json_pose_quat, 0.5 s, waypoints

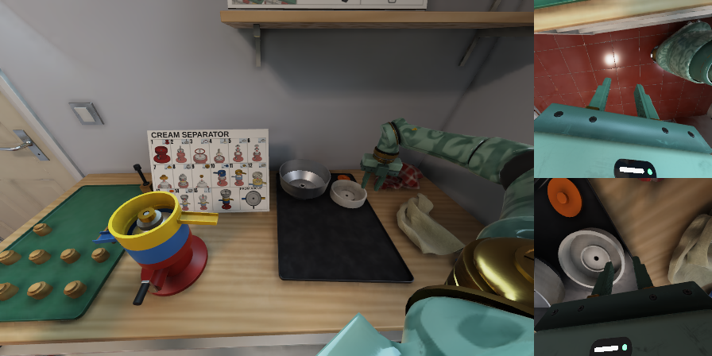R 373 -640 82, 0 0 -100, -77 -64 0, 34. L 402 411 128, 0 0 -100, -77 -64 0, 42. Base. Head -32 38. Camera 145 -46 513, 67 -42 -61, -53 -85 0
{"right": {"position": [0.373, -0.640, 0.082], "rotation": [0.001, -0.905, 0.425, 0.000], "gripper": 0.034}, "left": {"position": [0.402, 0.411, 0.128], "rotation": [0.000, -0.905, 0.425, -0.001], "gripper": 0.042}, "base": [0.000, 0.000, 0.000], "head": [-0.554, 0.659]}

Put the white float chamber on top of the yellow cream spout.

{"right": {"position": [0.374, -0.638, 0.043], "rotation": [0.000, -0.907, 0.422, -0.001]}, "left": {"rotation": [0.001, -0.905, 0.426, -0.001]}}
